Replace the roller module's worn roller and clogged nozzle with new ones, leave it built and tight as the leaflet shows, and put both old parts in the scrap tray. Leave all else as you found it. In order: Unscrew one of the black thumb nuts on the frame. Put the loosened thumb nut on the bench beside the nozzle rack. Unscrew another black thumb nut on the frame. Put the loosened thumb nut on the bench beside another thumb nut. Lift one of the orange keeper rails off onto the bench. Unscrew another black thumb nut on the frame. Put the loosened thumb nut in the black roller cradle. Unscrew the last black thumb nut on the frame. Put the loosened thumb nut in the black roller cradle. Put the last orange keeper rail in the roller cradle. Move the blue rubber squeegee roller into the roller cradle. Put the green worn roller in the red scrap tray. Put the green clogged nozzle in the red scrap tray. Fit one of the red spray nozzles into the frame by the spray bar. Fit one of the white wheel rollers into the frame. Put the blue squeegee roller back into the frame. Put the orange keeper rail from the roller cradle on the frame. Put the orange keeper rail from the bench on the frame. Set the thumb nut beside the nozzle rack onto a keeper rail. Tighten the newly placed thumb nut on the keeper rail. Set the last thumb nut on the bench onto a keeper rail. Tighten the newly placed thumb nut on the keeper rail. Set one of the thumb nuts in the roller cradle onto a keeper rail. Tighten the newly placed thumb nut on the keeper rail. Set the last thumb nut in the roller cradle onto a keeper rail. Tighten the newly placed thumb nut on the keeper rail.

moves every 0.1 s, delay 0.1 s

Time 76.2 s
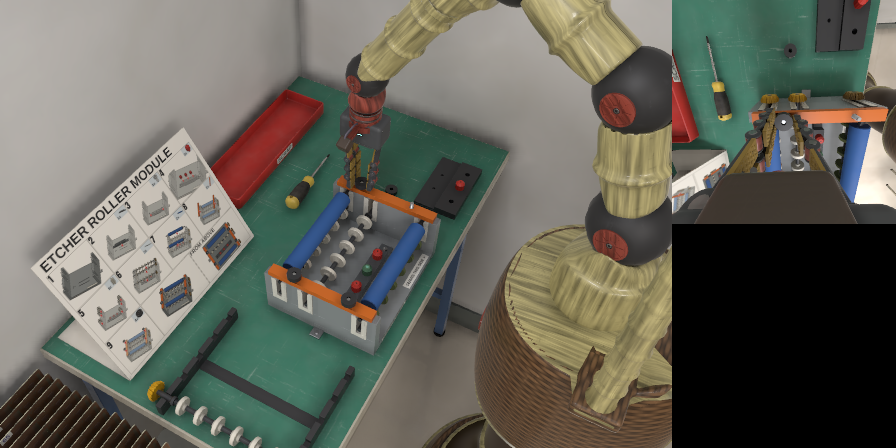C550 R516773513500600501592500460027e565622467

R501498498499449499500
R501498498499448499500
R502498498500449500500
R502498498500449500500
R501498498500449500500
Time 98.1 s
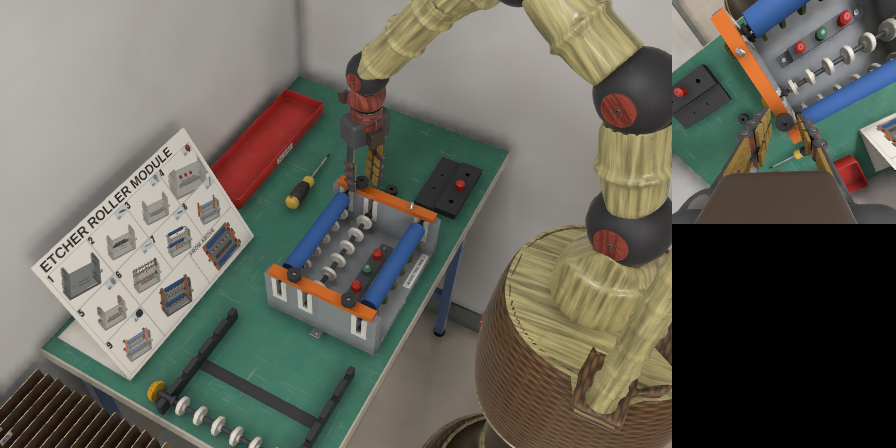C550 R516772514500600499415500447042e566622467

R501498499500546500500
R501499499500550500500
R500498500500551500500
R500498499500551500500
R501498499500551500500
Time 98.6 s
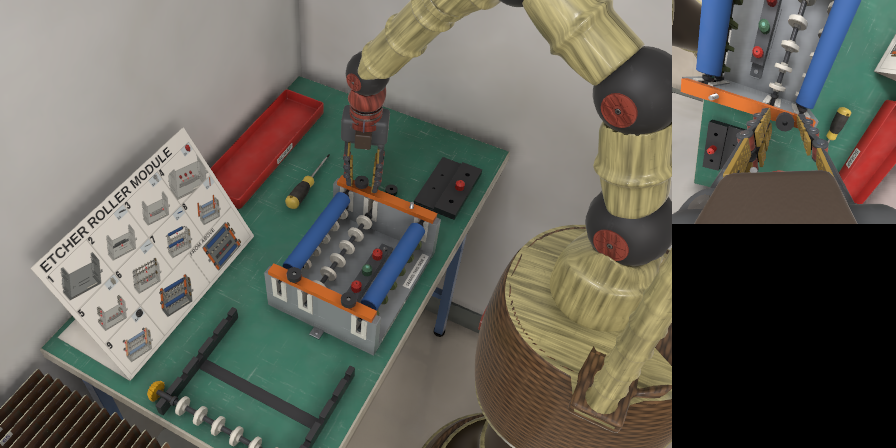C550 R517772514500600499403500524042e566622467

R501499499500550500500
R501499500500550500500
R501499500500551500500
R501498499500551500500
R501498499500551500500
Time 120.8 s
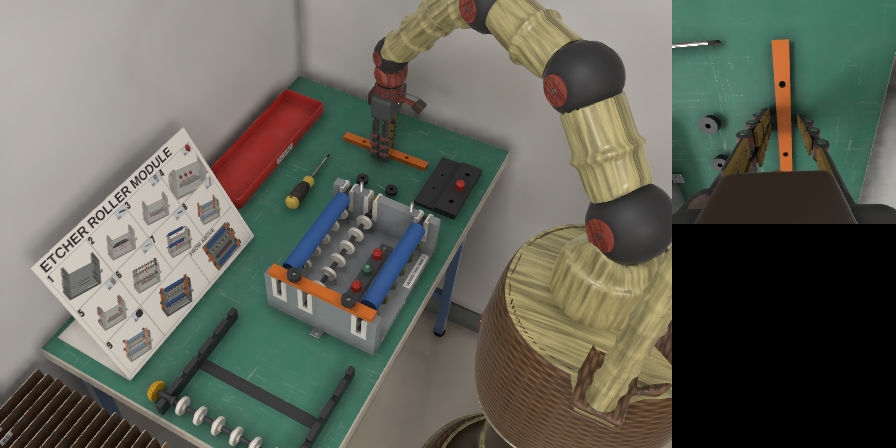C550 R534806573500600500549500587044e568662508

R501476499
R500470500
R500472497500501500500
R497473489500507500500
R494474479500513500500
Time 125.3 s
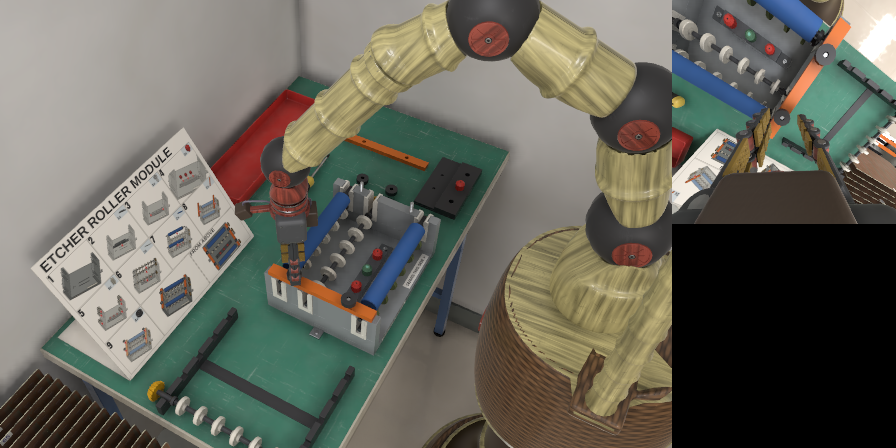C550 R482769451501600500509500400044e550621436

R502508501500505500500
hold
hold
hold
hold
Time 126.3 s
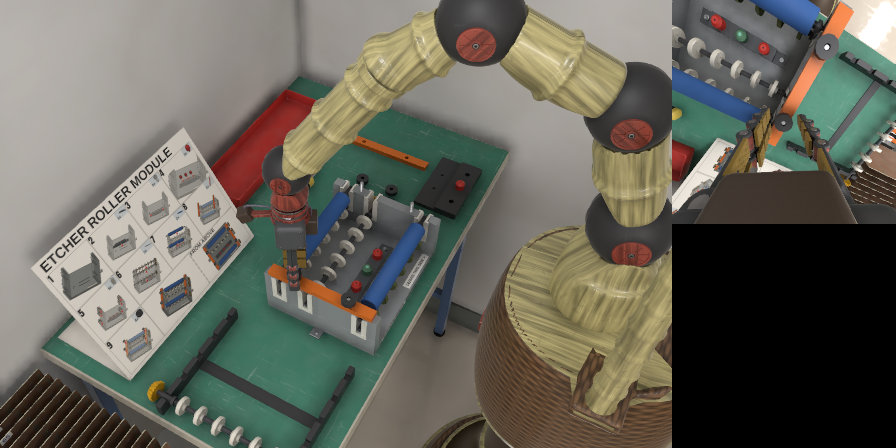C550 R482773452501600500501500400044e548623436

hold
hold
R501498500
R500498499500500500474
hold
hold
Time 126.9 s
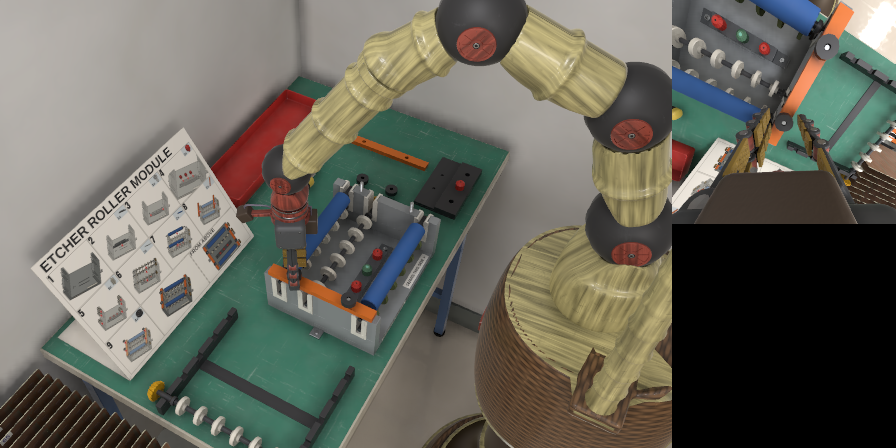C550 R482773452501600500501500400044e548623436

hold
hold
hold
hold
hold
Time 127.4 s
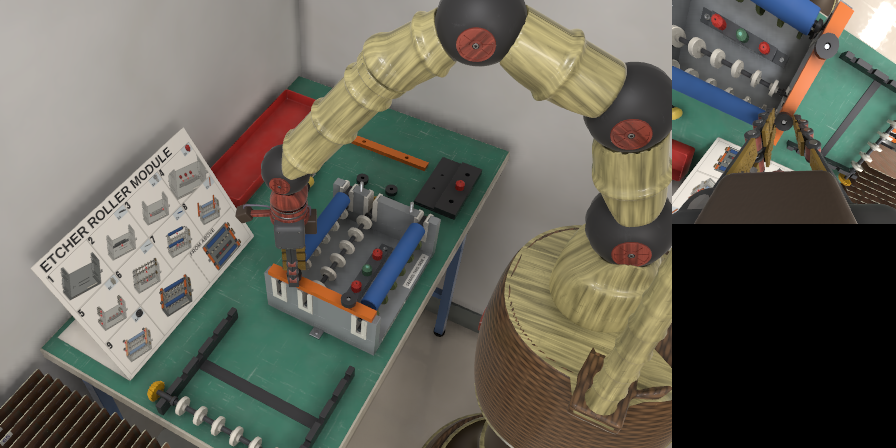C550 R482773452501600500501500400028e548623436

hold
hold
R502499500500497500500
R502499500500479500500
R502499500500460500500
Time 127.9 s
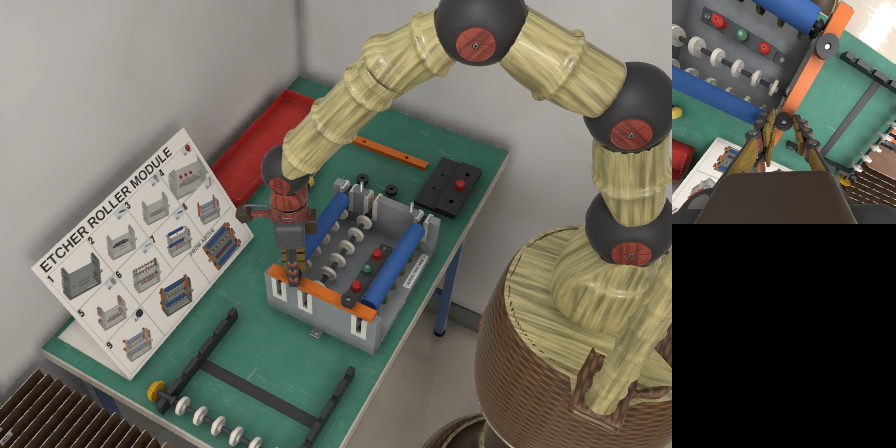C550 R482773452501600500503500400027e548623436

R502499500499451500500
R502499500499449500500
R502499500500449500500
R502499500500449500500
R501499500500449500500
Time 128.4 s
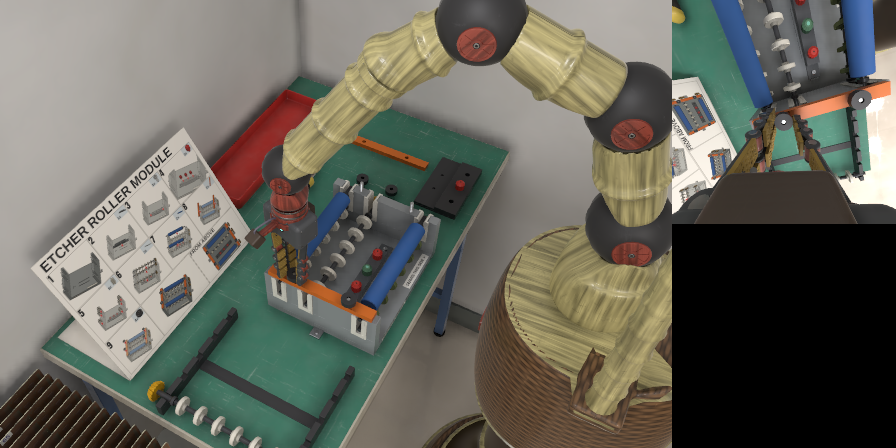C550 R482773452501600501572500430027e548623436

R501499500500449500500
R501499500500449500500
R501499500500449499500
R501499500500450499500
R501499500500450500500
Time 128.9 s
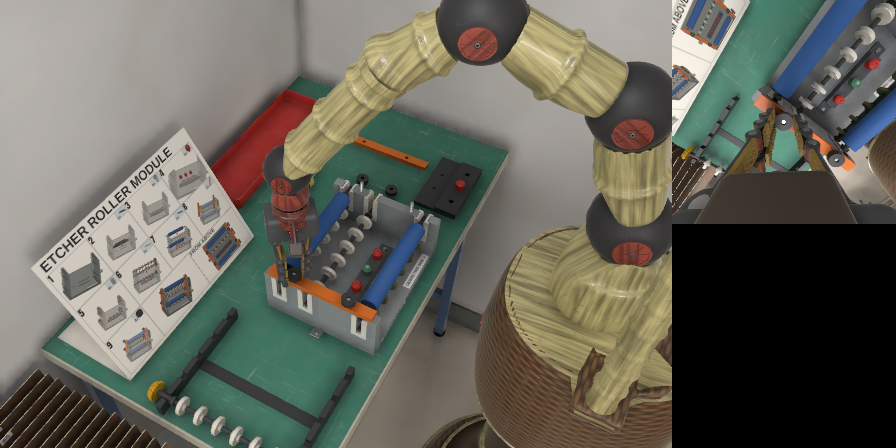C550 R482773452500600501596500528027e548623436

R501499500499449500500
R501499500500449500500
R501499499500449500500
R501499499500449500500
R501499499500449500500
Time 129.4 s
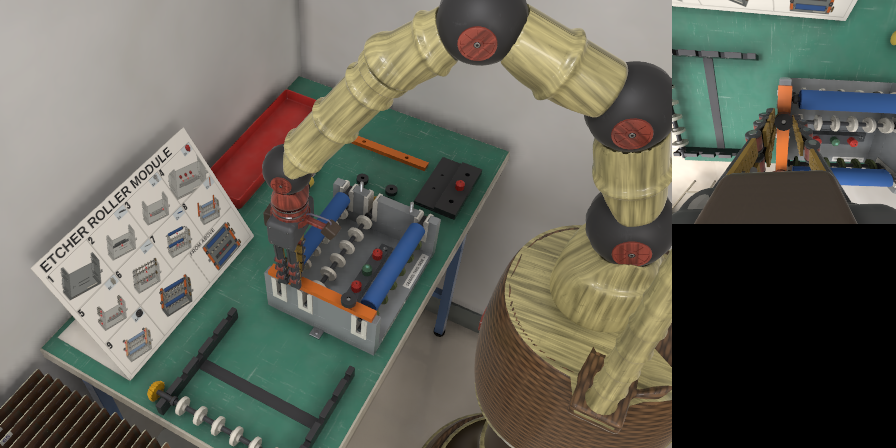C550 R483773453499600501532500595027e548623436

R501499499500449500500
R501499499500449500500
R501499499500449500500
R501499499500450500500
R501499499500450500500
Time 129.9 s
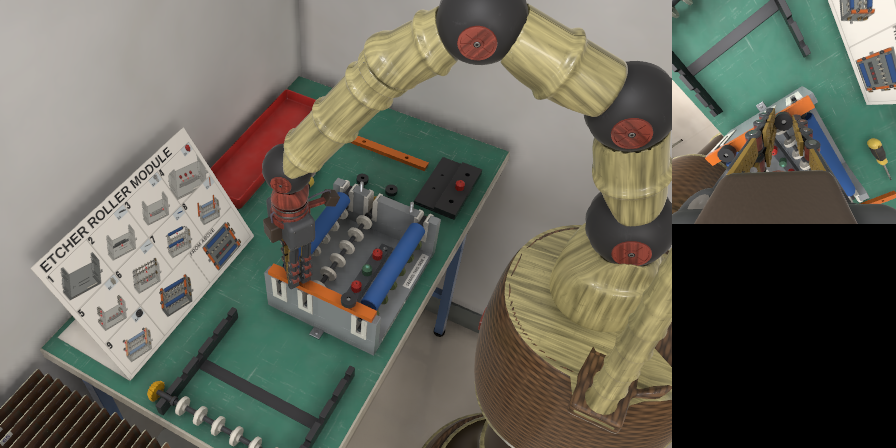C550 R482773453499600500441500580027e548623436

R502499499500449500500
R502500499500449500500
R502500499500449500500
R502500499500449500500
R502500499500449500500
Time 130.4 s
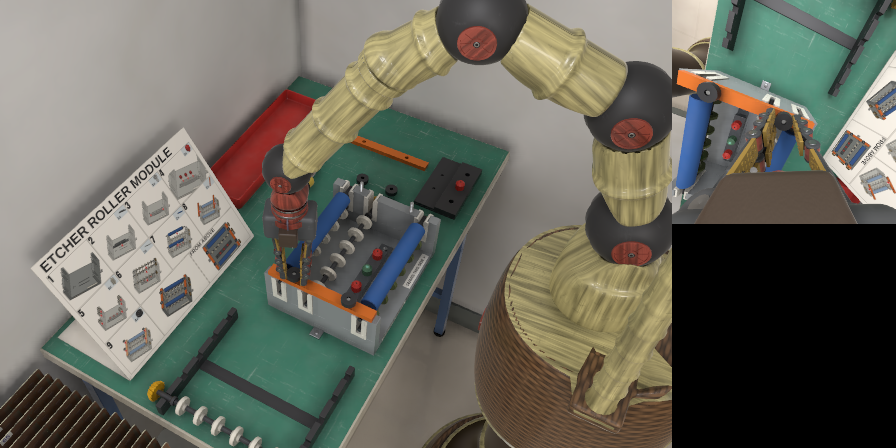C550 R482773453500600500400500498027e548623436

R502500499500449500500
R502500499500449499500
R502500499500453499500
R502500499500471500500
R502500499500490500500
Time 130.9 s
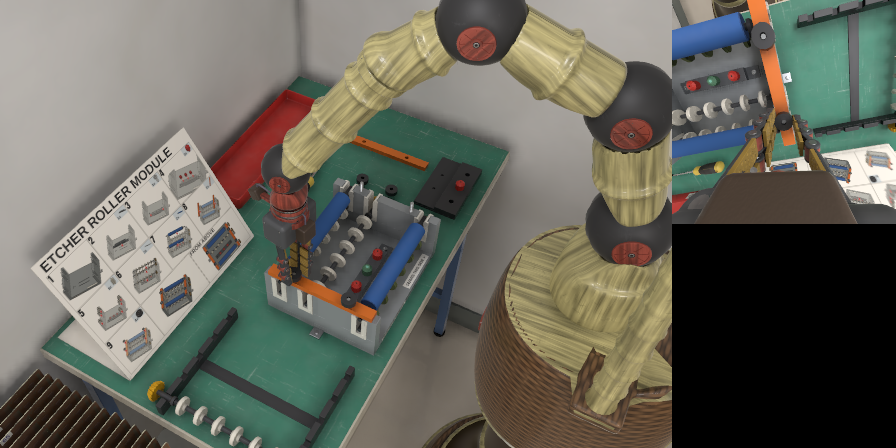C550 R482773453501600500443500418027e548623436

hold
hold
R502500499500500500515
hold
hold
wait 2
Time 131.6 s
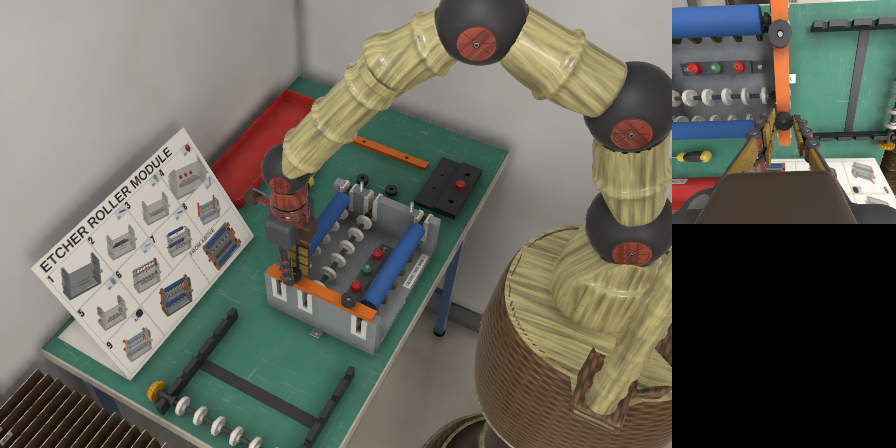C550 R482773452500600500451500413027e548623436

hold
hold
hold
hold
R501497501
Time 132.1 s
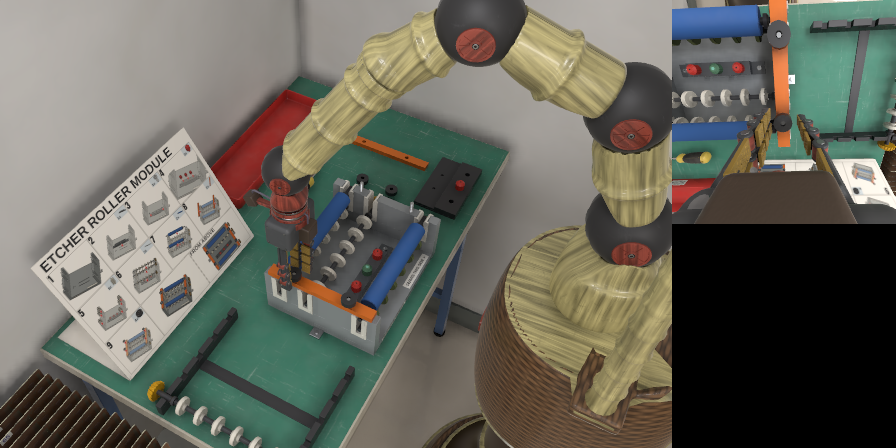C550 R482773452501600500451500413042e548623436

R501497500500512500500
R502498500500532500500
R502498500500546500500
R502498501500550500500
R501498501500551500500
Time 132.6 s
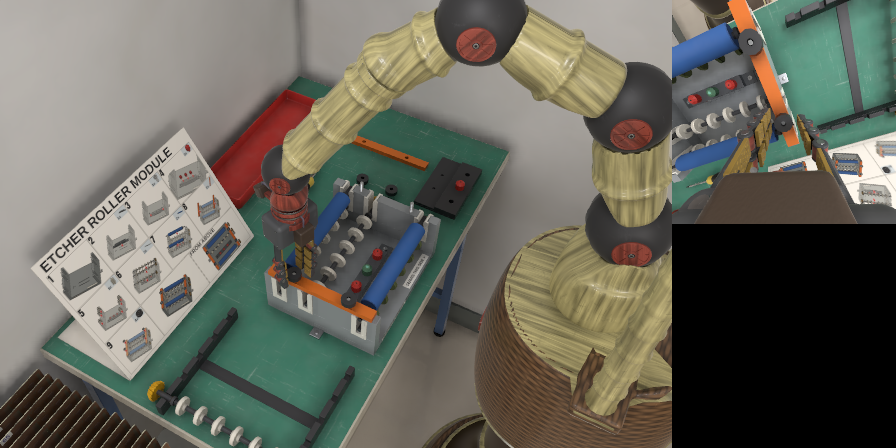C550 R482773452501600499420500440042e548623436

R501499500500551500500
R501499500500551500500
R502499500500551500500
R502498501500551500500
R502498501501550500500
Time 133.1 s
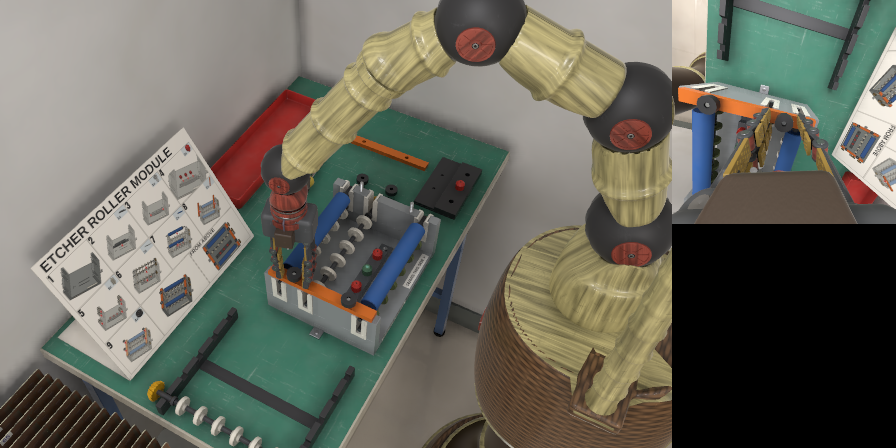C550 R482773452500600499402500522042e548623437

R501498500501550500500
R501498500500551501500
R502498500500551501500
R502498501500551500500
R501498500500550500500
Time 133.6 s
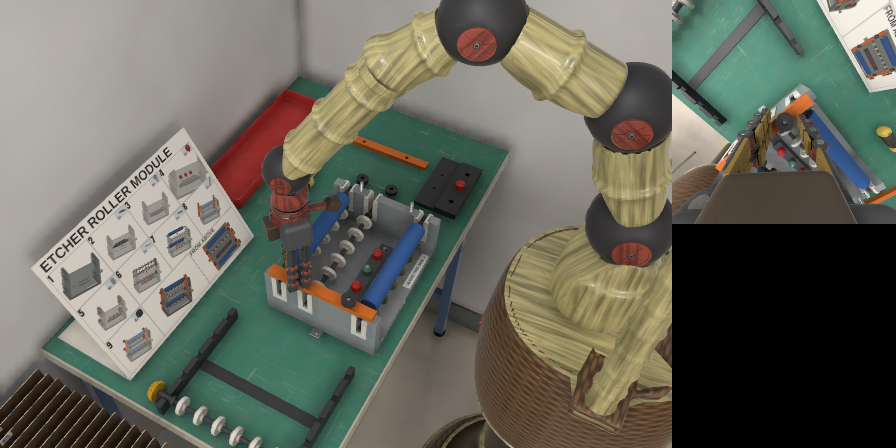C550 R482773452499600500471499596042e548623436

R501499500500550500500
R502499501500551500500
R502498501500551500500
R502498501500551501500
R501498500500550501500
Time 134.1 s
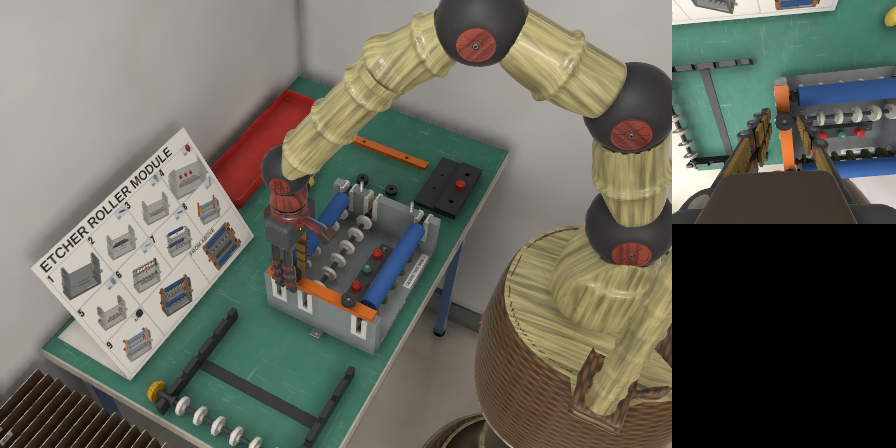C550 R482773452500600501562499579042e548623436

R501498500500550500500
R501498500500551500500
R502499501500551500500
R502498501500551501500
R501498500500551501500
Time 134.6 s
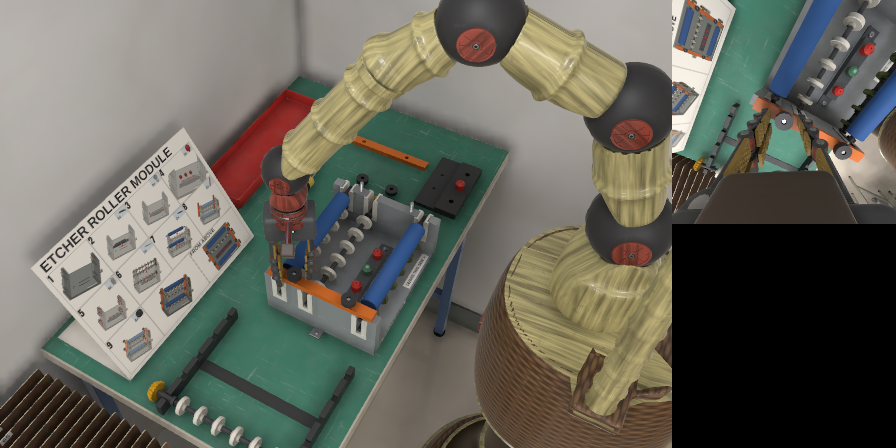C550 R482773452501600501600499495042e548623436

R502498500500550500500
R502498500500550500500
R501498500500551501500
R501498500500551501500
R502498500500551500500
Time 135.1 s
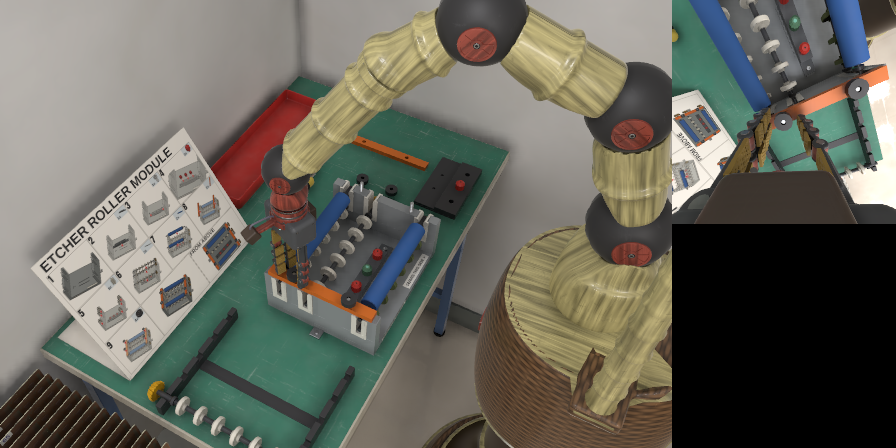C550 R482773452501600501553500415042e548623436

R501498500500539500500
R501499500500518500500
hold
R502498501500500500500
R502498501500500500476
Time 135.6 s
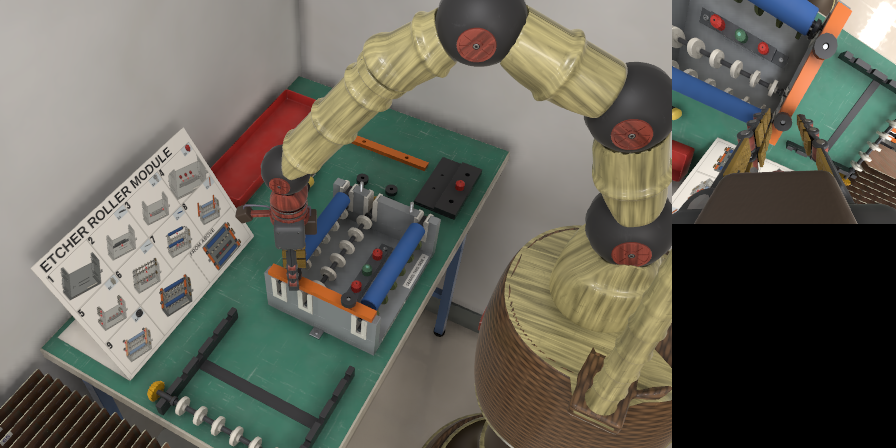C550 R482773452501600500501500400042e548623436

hold
R501498500
hold
hold
hold
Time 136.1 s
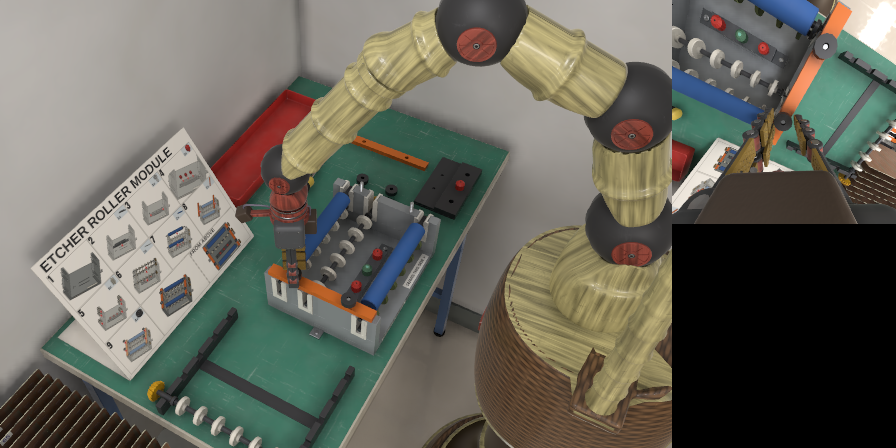C550 R482773452501600500501500400029e548623436

hold
hold
hold
hold
hold
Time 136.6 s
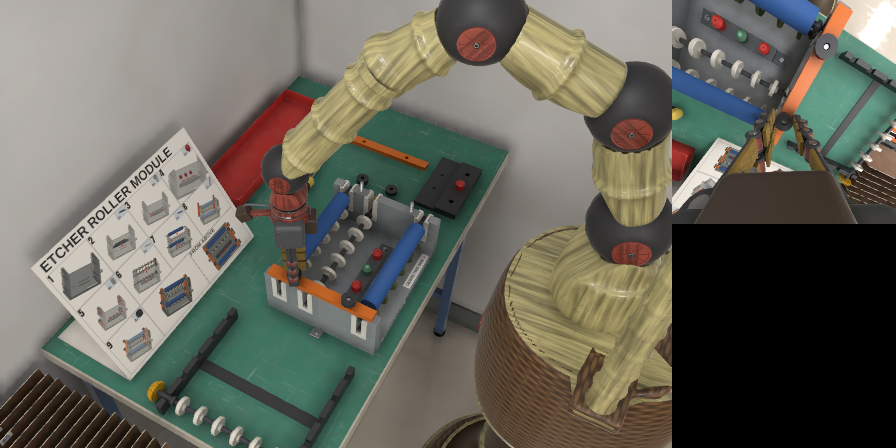C550 R482773452501600500501500400027e548623436

hold
R501498499500479501500
R501498499500457501500
R501499499499449500500
R501499499500449500500
R501499499500449500500
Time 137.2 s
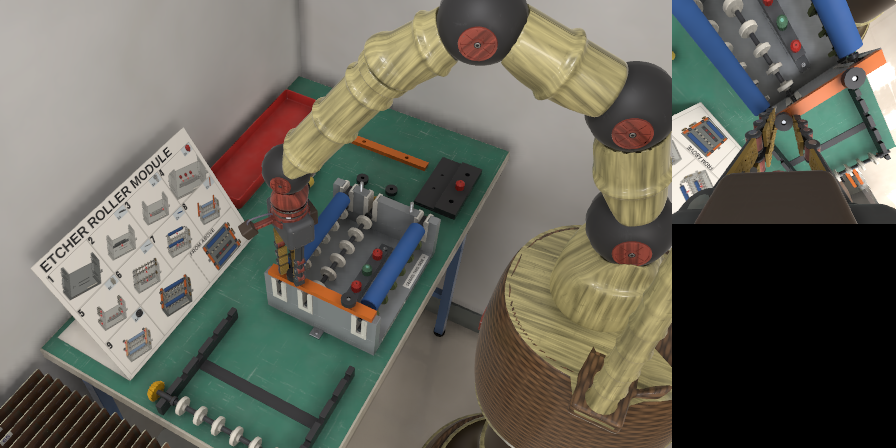C550 R482773452501600501556500417027e548623436

R501499499499448500500
R501499499499448500500
R501499499500449500500
R501499499500449500500
R501499499499448500500
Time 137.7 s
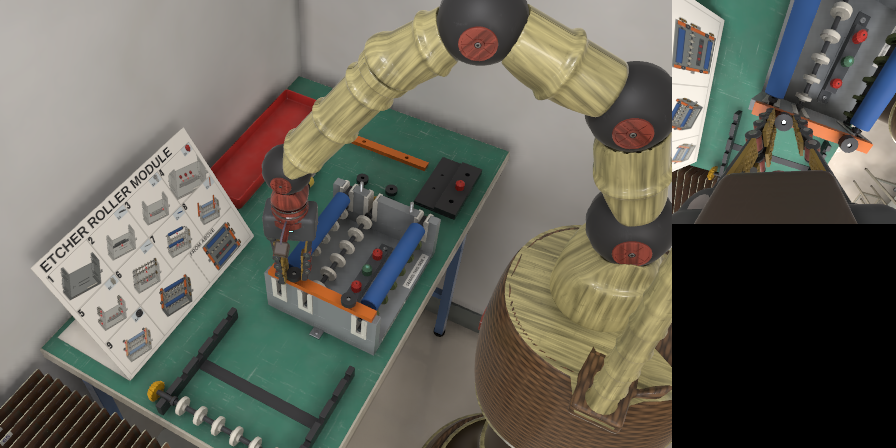C550 R482773452500600501600500498027e548623436

R501499499499448500500
R501499499500448500500
R502499498500449499500
R502499498500449499500
R502499498500448499500
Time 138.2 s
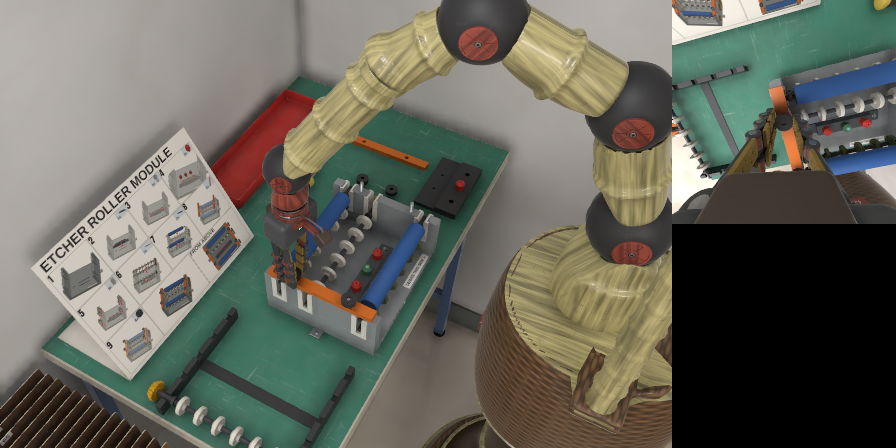C550 R482773453499600501566500575027e548623436

R502499498500448499500
R502499499500449499500
R502499499500449500500
R502499499500448500500
R502499499500448500500
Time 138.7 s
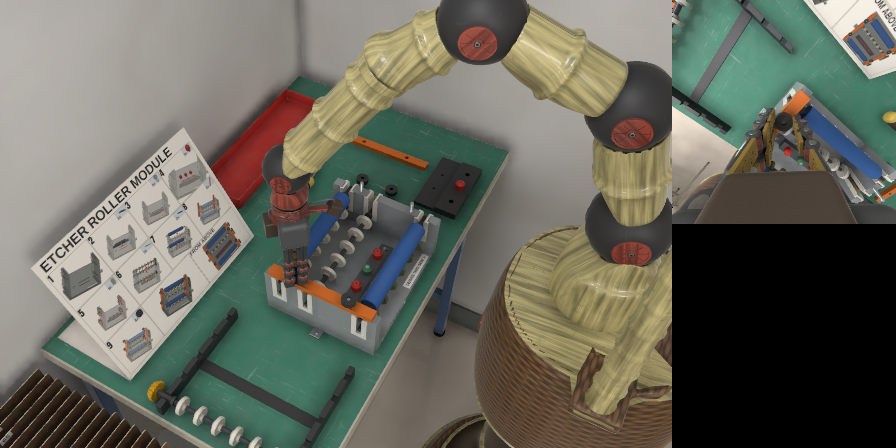C550 R482773453499600500476499597027e548623436

R502499499500449500500
R502499499500449499500
R502499499500448499500
R502499499500448500500
R502499500499449500500
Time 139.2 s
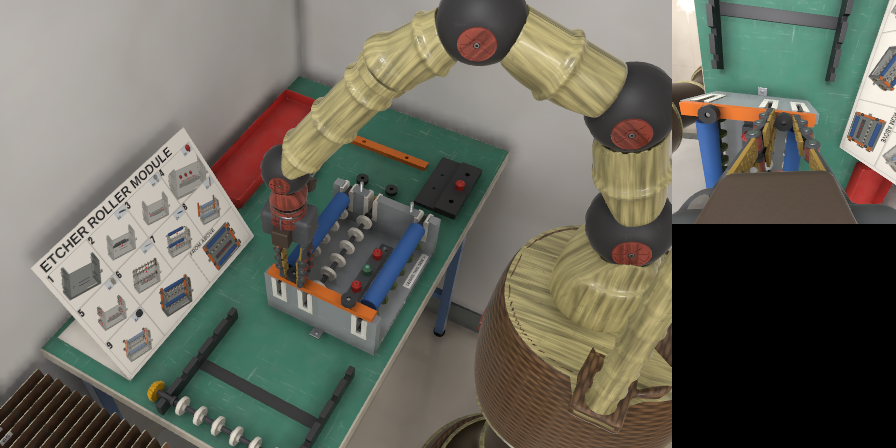C550 R482773453500600500404500527027e548623436

R502499500499449500500
R502499500500448500500
R502499500500449500500
R502499500500449500500
R501499500500453500500
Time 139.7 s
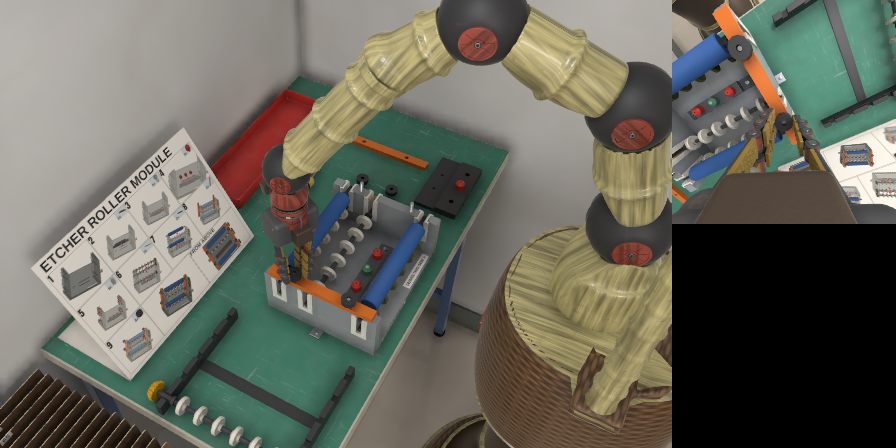C550 R482773452500600500423500436027e548623436

R501499500500471500500
R501500500500489500500
hold
hold
R501500500500501500515
hold
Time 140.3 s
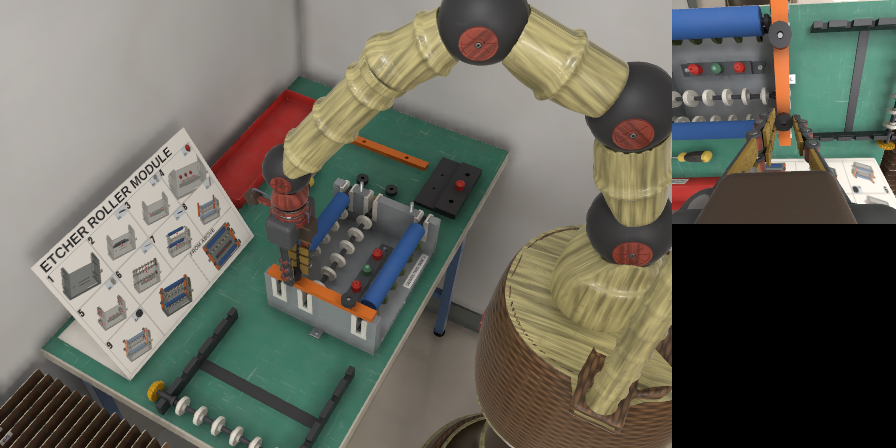C550 R482773452500600500451500413027e548623436

hold
R501499500
hold
hold
hold
